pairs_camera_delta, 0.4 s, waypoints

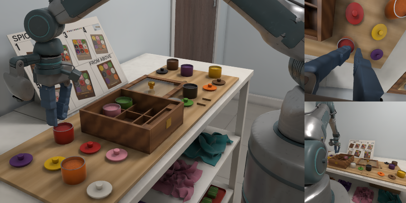R -261 49 834, -3 93 36, -51 29 -81, 13. Base. Camera 1270, 0 -91 -41

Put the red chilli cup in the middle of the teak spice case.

position x=-1 y=+36 z=+13 | base forward=+0 left=+0 turn_left=+0.0
